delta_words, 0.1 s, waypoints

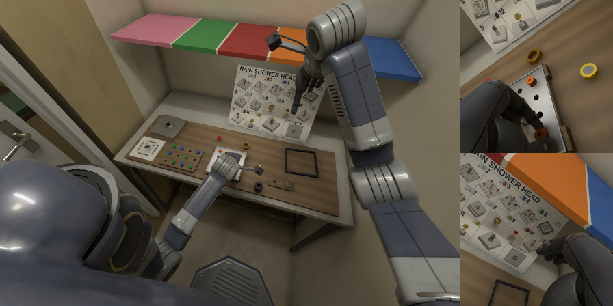R 202 317 446, 0 100 0, 39 0 92, 96, tips 15 -12 123, 21 106 124, 4 106 125, -13 107 122, -28 104 102. L 19 649 396, 0 100 1, -14 1 -99, 3, tips 16 -34 123, 16 -59 125, 7 -45 63, -10 -43 56, -22 -41 51. Camera 689, 0 79 61, 100 0 0

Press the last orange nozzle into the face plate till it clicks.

R away 1 L down 6 near 2 tipnear 1 close 3t502482493i503518493m500500500r500500500l501502502
